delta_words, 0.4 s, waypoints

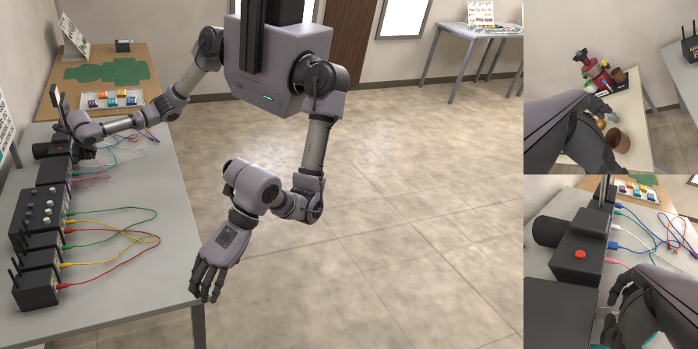R -689 840 1211, -25 90 -34, -5 34 94, 3, tips 16 33 107, 22 59 108, 5 43 74, -11 40 66, -27 38 59. L -59 635 522, 0 100 0, 68 0 73, 96, tips 15 12 123, 26 -106 124, 5 -106 125, -16 -106 122, -40 -102 103. Base. Camera 897, 4 57 82, 100 -6 0

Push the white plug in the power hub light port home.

R right 8 down 5 away 3 tipnear 1 close 3t500500501i500498501m500501501r500499501l500499500 Lt500500500i500500500m500500500l500500500 B500500500
